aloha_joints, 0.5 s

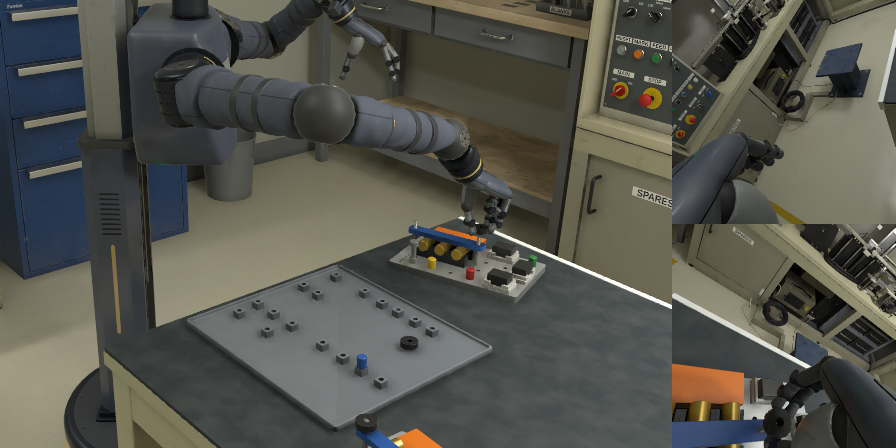R joints 102 47 -117 94 79 -36 28, 617 -204 96, 0 0 -100, 89 46 0, 22, tips 15 27 124, 24 65 125, 6 64 125, -10 43 56, -22 42 51. L joints 49 68 -19 135 71 -101 50, 423 293 256, 0 0 -100, -100 0 0, 96, tips 15 12 123, 21 -106 124, 4 -106 125, -12 -107 122, -28 -104 102. Torso joints 561. Base. Camera 275 -1794 802, 4 91 -41, 100 -3 3
[0.855, 1.186, -0.332, 2.365, 1.231, -1.765, 0.865, 1.00, 0.015, 0.012, 0.123, 0.021, -0.106, 0.124, 0.004, -0.106, 0.125, -0.012, -0.107, 0.122, -0.028, -0.104, 0.102, 1.772, 0.822, -2.046, 1.643, 1.385, -0.632, 0.484, 0.23, 0.015, 0.027, 0.124, 0.024, 0.065, 0.125, 0.006, 0.064, 0.125, -0.010, 0.043, 0.056, -0.022, 0.042, 0.051, 0.561, 0.000, 0.000, 0.000]

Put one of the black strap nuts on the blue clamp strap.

[0.856, 1.186, -0.332, 2.365, 1.231, -1.765, 0.865, 1.00, 0.015, 0.012, 0.123, 0.021, -0.106, 0.124, 0.004, -0.106, 0.125, -0.012, -0.107, 0.122, -0.028, -0.104, 0.102, 1.746, 0.830, -2.050, 1.652, 1.328, -0.600, 0.522, 0.08, 0.016, 0.041, 0.121, 0.023, 0.057, 0.123, 0.006, 0.058, 0.123, -0.010, 0.043, 0.056, -0.021, 0.041, 0.052, 0.561, 0.000, 0.000, 0.000]
